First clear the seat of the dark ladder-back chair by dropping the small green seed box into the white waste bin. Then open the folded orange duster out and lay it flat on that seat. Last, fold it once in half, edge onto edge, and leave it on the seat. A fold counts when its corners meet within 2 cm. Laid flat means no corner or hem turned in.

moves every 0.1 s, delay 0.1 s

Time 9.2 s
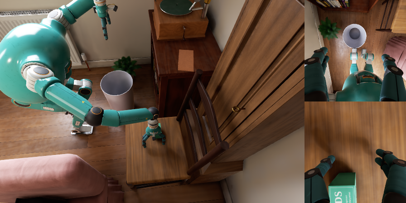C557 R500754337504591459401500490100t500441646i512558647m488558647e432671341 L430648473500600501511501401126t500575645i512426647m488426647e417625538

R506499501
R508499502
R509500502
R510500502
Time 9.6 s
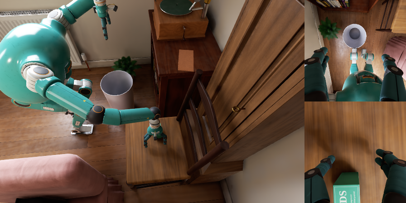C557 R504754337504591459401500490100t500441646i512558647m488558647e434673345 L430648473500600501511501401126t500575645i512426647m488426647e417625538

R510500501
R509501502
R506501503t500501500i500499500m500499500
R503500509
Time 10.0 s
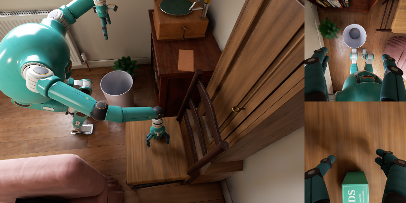C557 R507754338504591459401500490099t500441646i512558647m488558647e436674350 L430648473500600501511501401126t500575645i512426647m488426647e417625538

R500500516t500502500e503496505
R498500525t500505500i500497500m500497500
R496500531t500503500
R496501534t500503501i500496501m500496501
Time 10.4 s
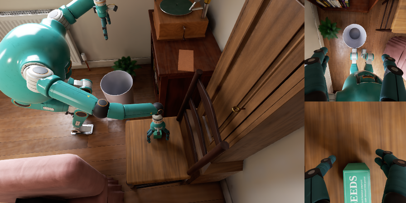C557 R507754348504591459401500490094t500445646i512555646m488555646e437673353 L430648473500600501511501401126t500575645i512426647m488426647e417625538

R497501533t500501500i500499500m500499500
R497501526i500497500m500497500
R498500518t500500499i500500499m500500499
R499500509
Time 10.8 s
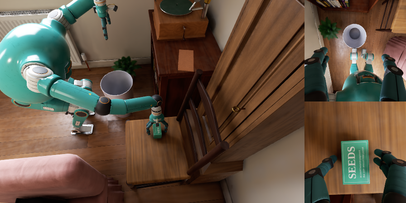C557 R506755359505591459401500490090t500446646i512553647m488553647e439674357 L430648473500600501511501401126t500575645i512426647m488426647e417625538

Rt500499500i500501500m500501500
hold
hold
Rt500506500i500494500m500494500
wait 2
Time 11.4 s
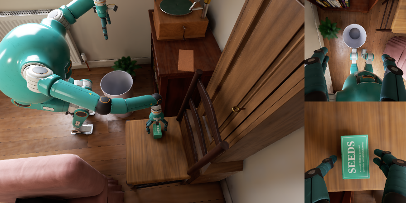C557 R506755360505591459401500490084t500449646i512550646m488550646e439674357 L430648473500600501511501401126t500575645i512426647m488426647e417625538

Ri500494500m500494500
Ri500494500m500494500
Rt500501500
Rt500503500i500495500m500495500
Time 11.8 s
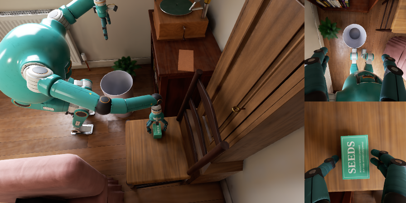C557 R506755360505591459401500490076t500451645i512544646m488544646e439674357 L430648473500600501511501401126t500575645i512426647m488426647e417625538

Rt500504500i500495500m500495500
Rt500504500i500495500m500495500
Rt500504500i500495500m500495500
Rt500505500i500495500m500495500
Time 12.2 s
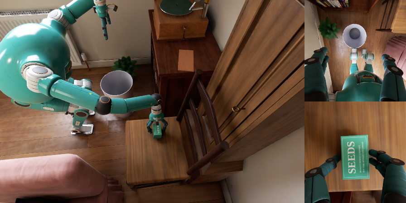C557 R506755360505591459401500490067t500455645i512539646m488539646e439674357 L430648473500600501511501401126t500575645i512426647m488426647e417625538

Rt500505500i500495500m500495500
Rt500505500i500495500m500495500
Rt500505500i500495500m500495500
Rt500505500i500495500m500495500
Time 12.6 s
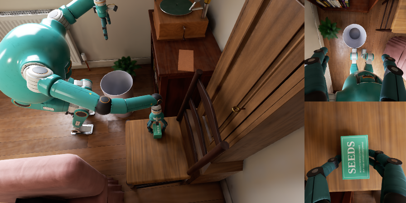C557 R506755360505591459401500490056t500460645i512534646m488534646e439674357 L430648473500600501511501401126t500575645i512426647m488426647e417625538

Rt500505500i500495500m500495500
Rt500505500i500495500m500495500
Rt500505500i500495500m500495500
Rt500501500i500500501m500500501
Rt500509498i500494499m500494499
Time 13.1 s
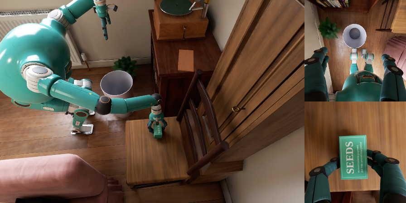C557 R506755360505591459401500490047t500465646i512529647m488529647e439674357 L430648473500600501511501401126t500575645i512426647m488426647e417625538

Rt500519495i500486496m500486496
Rt500526492i500480494m500480494
hold
Rt500525492i500480494m500480494
hold
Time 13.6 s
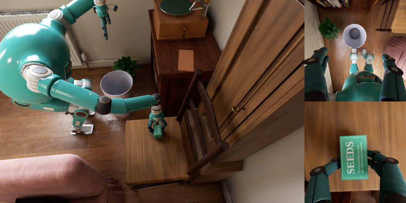C557 R506755360505591459401500490043t500468645i512528646m488528646e439674357 L430648473500600501511501401126t500575645i512426647m488426647e417625538

hold
R497489502
R493477505
R487466511
R481462518501500500500
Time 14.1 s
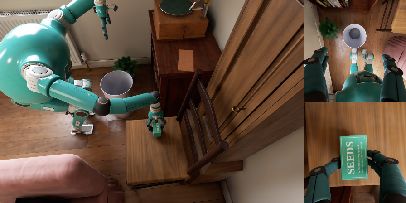C557 R502746362505591459401501490043t500468645i512528646m488528646e438669352 L430648473500600501511501401126t500575645i512426647m488426647e417625538

R475468528504501501500e497479484
R470478537507502501500e497485488
R467491542508502501500e498495494
R468499544508502501500e499502499
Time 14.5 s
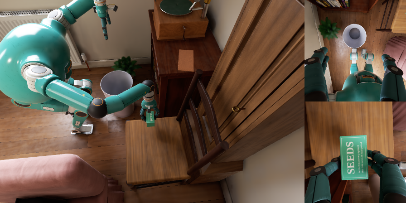C557 R490737377504594467400501491043t500468645i512528646m488528646e437662346 L430648473500600501511501401126t500575645i512426647m488426647e417625538

R467503546508502501500e501504503
R468503546508502501500
R468503545508501501500
R468503544509501501500
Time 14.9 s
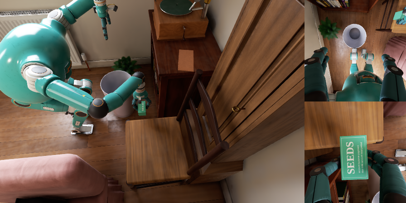C557 R477738397503597478400502494043t500468645i512528646m488528646e437665347 L430648473500600501511501401126t500575645i512426647m488426647e417625538

R468503545509502501500
R468503545508502501500
R468503545508502501500
R468503544508502501500e504508516
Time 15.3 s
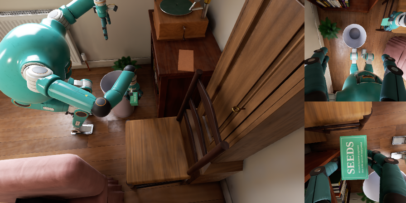C557 R463739416502599490400502497043t500468645i512528646m488528646e438669352 L430648473500600501511501401126t500575645i512426647m488426647e417625538

R468502544508501501500
R468502544508501500500
R468503544508502501500
R469503545508502501500
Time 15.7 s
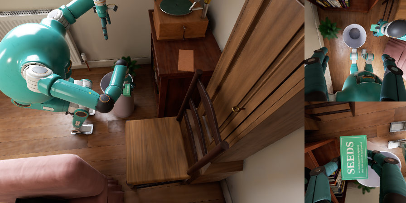C557 R449741436501600502400501499043t500468645i512528646m488528646e440674361 L430648473500600501511501401126t500575645i512426647m488426647e417625538

R468503545508502500500
R468504544508502500500
R468507544509502501500
R470512543509501501500
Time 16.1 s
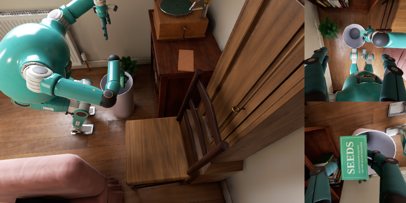C557 R435743456501599514400500502043t500468645i512528646m488528646e440681373 L430648473500600501511501401126t500575645i512426647m488426647e417625538

R473522539506501500500
R476532535504501500500
R482539528503501500500
R488542520
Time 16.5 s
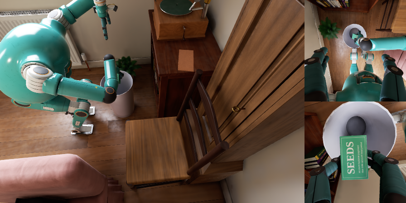C557 R425755471501598520400500504043t500468645i512528646m488528646e435692385 L430648473500600501511501401126t500575645i512426647m488426647e417625538

R493535512
R496525507
R498513503
R500504501
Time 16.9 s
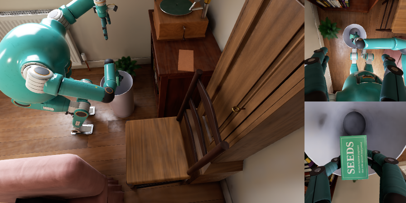C557 R423767475501598521400500504043t500468645i512528646m488528646e431698389 L430648473500600501511501401126t500575645i512426647m488426647e417625538

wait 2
Rt500518496i500484496m500484496
Rt500506499i500495499m500495499
Rt500499500i500501500m500501500
Rt500498500i500502500m500502500
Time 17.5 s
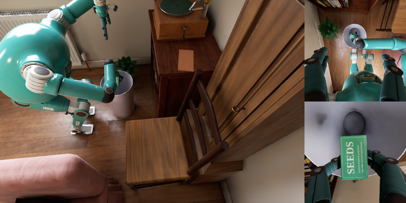C557 R423767475501598521400500504044t500467645i512528646m488528646e431698389 L430648473500600501511501401126t500575645i512426647m488426647e417625538

Rt500498500i500503500m500503500
Rt500497500i500504500m500504500
Rt500488500i500514500m500514500
Rt500483500i500519500m500519500
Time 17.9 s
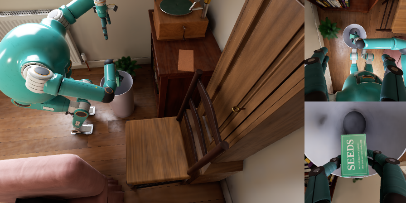C557 R423767475501598521400500504051t500463645i512532647m488532646e431698389 L430648473500600501511501401126t500575645i512426647m488426647e417625538

Rt500487500i500516500m500516500
hold
hold
hold
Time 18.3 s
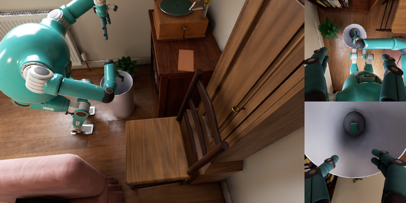C557 R423767475501598521400500504083t500449645i512549647m488549647e431698389 L430648473500600501511501401126t500575645i512426647m488426647e417625538

R500498500
R501490498
R503480496e509487496
R505467492
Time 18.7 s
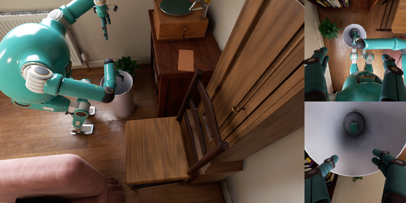C557 R424762474501598521400500504083t500449645i512550647m488550647e433695388 L430648473500600501511501401126t500575645i512426647m488426647e417625538

R507458489
R511454485
R515455482499500498500t500502500
R519457479498501492500t500506500i500497500m500497500
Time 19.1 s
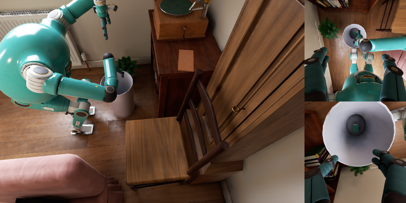C557 R428744468502598521400502504083t500449645i512550647m488550647e439685382 L430648473500600501511501401126t500575645i512426647m488426647e417625538

R522461476496502487500t500504500
R525465473495502484500t500504500i500497500m500497500
R528468472496502483500t500509500i500493500m500492500
R529471471496502483500t500502500i500496500m500496500
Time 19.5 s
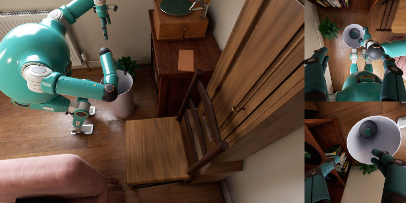C557 R439728456524596515403524506074t500455645i512546647m488546647e443673375 L430648473500600501511501401126t500575645i512426647m488426647e417625538

R529471471496503484500i500495500m500495500
R529471470495503484500t500501500i500498500
R529471470495502483500t500507500i500496500m500495500
R530472470496502483500t500502500i500499500m500499500
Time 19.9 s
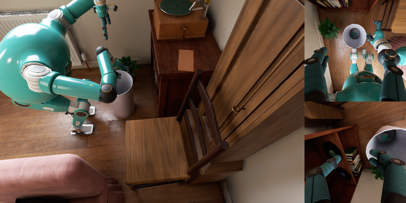C557 R452715443547588509412547507066t500458645i512542647m488541647e443663366 L430648473500600501511501401126t500575645i512426647m488426647e417625538

R530472470496503484500t500508499i500493499m500493499
R529472471496503484500t500501500i500497500m500497500
R529471471496502483500t500505500i500496500m500496500
R530471470496502483500t500512498i500492499m500492499
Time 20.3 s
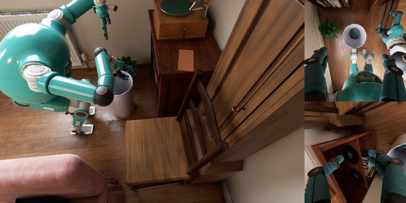C557 R466702430567574502426567507057t500463645i512537646m488537646e441655356 L430648473500600501511501401126t500575645i512426647m488426647e417625538

R530472470496503483500t500500501i500499500m500499500
R528474472496503484500t500505500i500495500m500495500e492484480
R526475474496502486500t500497501i500499501m500499501
R520480480497502489500
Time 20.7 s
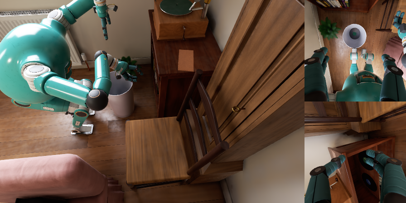C557 R478690418582556496444583504047t500468645i512533646m488532646e438649347 L430648473500600501511501401126t500575645i512426647m488426647e417625538

R514487486498502492500
R507494494
R502498498
R500500500500500499500
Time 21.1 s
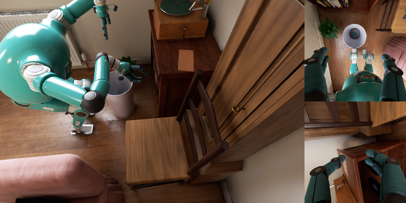C557 R482687414586550494450586504048t500467645i512533647m488532647e436647344 L430648473500600501511501401126t500575645i512426647m488426647e417625538

hold
hold
L509502500498497498500t500499500i500501500m500501500e496498505
L519503500495494496500e491494510
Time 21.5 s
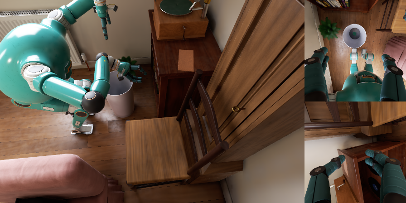C557 R482687414587550494450587504048t500467645i512533647m488532647e436648344 L431648473501600500512500401126t500575645i512426647m488426647e417625538

L529505501493492493500t500496501i500503501m500503501e488494514
L536507501491489491500t500497500i500503500m500503500e490498513
L541508500490488490500t500496501i500504501m500504501e494505511
L542508500489487490500t500498500i500502500m500502500
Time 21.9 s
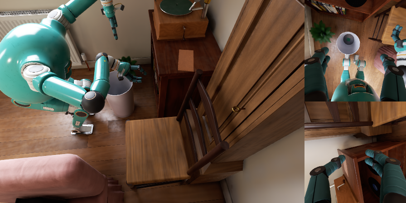C557 R482687414587550494450587504048t500467645i512533647m488532647e436647344 L446650472513598488526485405124t500571646i512430647m488430647e413624543

L542508500489487490500t500497501i500502501m500502501
R500499500 L542507500489487490500t500492502i500506502m500506502
L541508500489487490500t500501500i500499500m500499500
L542508500489487490500t500495501i500504501m500504501
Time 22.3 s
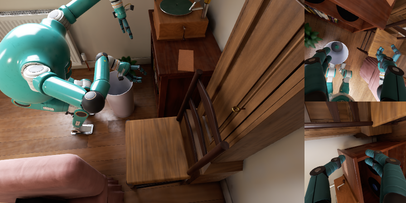C557 R482687414587550494450587504048t500467645i512533647m488532647e436648344 L464654472529593476541466415116t500566647i512433648m488433648e413629546

L542508500489487489500t500502498i500499498m500499498
L541509499489487489500t500499498i500501498m500501498
L541509499489487490500t500500498i500500498m500500498e502510501
L542509499489488490500t500497500i500501500m500501500
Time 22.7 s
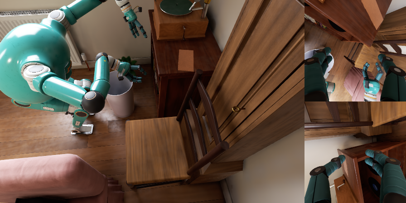C557 R482687414587550494450587504048t500467645i512533647m488532647e436647344 L483657471548583470549446431115t500566646i512434647m488434647e414635547

L541508498489488489500t500488502i500508502m500508502
L541509498489487490500t500499500i500501500m500501500
L542509498489487490500t500496501i500505501m500505501
L542509498489487490500t500503499i500500499m500500499
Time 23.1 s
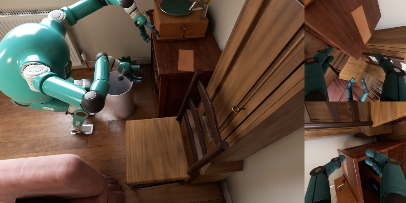C557 R482687414587550494450587504048t500467645i512533647m488532647e436647344 L502660470564569468551430451107t500561647i512438648m488438648e417641544

L542509499489487490500t500499500i500501500m500501500
L541509498489487489500t500491501i500507501m500507501
L541510498489487489500t500500499i500499499m500499499
L541511497489487490500t500494500i500505500m500505500e513517480
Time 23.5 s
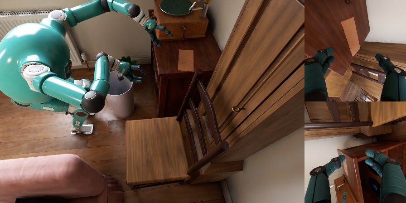C557 R482687414587550494450587504048t500467645i512533647m488532647e436647344 L520664470579554472547416473098t500556647i512442648m488442648e422649539

L542513497490488491500t500503499i500499499m500499499
L544515497492490492500t500498500i500502500m500502500
L546518497t500490501i500508501m500508501
L545520497t500499500i500501500m500501500
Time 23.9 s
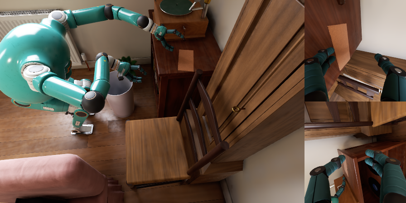C557 R482687415587550494450587504048t500467645i512533647m488532647e436647344 L540670469588543477541410489095t500555647i512443647m488443647e428656526

L536517497t500504499i500499499m500499499
L525513498500499500500
L513505499
hold
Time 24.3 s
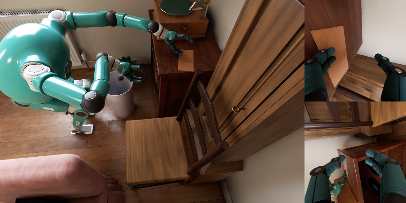C557 R482687414587550494450587504048t500467645i512533647m488532647e436647344 L551675468588543478541410489099t500558646i512443647m488443647e432657512

hold
L500501500
L501501500
L504503497
L508504495
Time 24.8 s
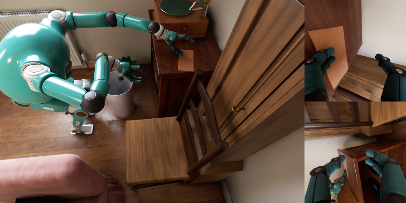C557 R482687414587550494450587504048t500467645i512533647m488532647e436647344 L552675468588542478541409489100t500559646i512442646m488442646e432657511

L508506494
L506505497
L504504498
L502505499m500499500
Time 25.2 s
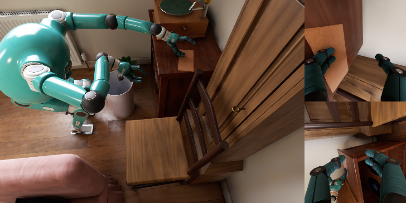C557 R482687414587550494450587504048t500467645i512533647m488532647e436647344 L554677466588542478541409490099t500559646i512443646m488443646e433657505

Li500499500
L501504500
Li500497500m500496500
hold
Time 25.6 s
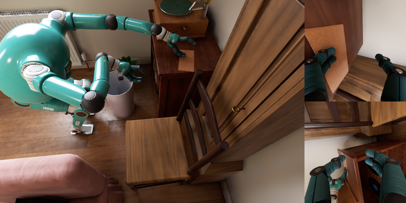C557 R482687414587550494450587504048t500467645i512533647m488532647e436647344 L555677466588542478541409489098t500559646i512444647m488445647e433657504

L500503500i500496500m500495500
L496504498500499501500
L490504495500498502500m500495499
L482503492500497503500i500495499m500494499
